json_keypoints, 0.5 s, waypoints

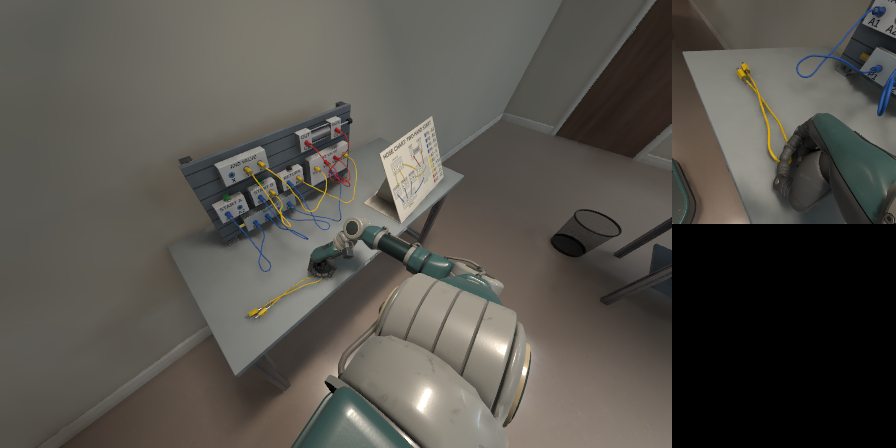R 376 -324 763, -18 33 -93, 87 49 1, 0, tips 18 39 107, 19 51 109, 7 45 63, -10 43 56, -22 41 51. Base. Head -51 48. Camera 101 -67 1451, 42 -52 -74, -78 -63 0
{"arm": {"points": [398.1, -363.5, 874.4, 367.7, -328.7, 763.2, 385.1, -318.9, 763.3], "thumb": [17.6, 38.6, 106.6], "index": [19.0, 51.2, 108.7], "middle": [6.6, 44.7, 63.5], "ring": [-10.1, 42.9, 56.1], "little": [-21.7, 41.2, 51.0]}, "base": [0.0, 0.0, 0.000], "head": [-0.889, 0.836]}

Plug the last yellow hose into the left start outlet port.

{"arm": {"points": [397.7, -363.5, 874.1, 367.3, -329.2, 762.7, 384.7, -319.4, 762.8], "thumb": [17.6, 42.0, 104.2], "index": [19.6, 47.6, 105.0], "middle": [6.6, 44.6, 64.5], "ring": [-10.1, 42.4, 57.6], "little": [-21.2, 41.2, 51.1]}, "base": [0.1, -0.1, 0.000]}
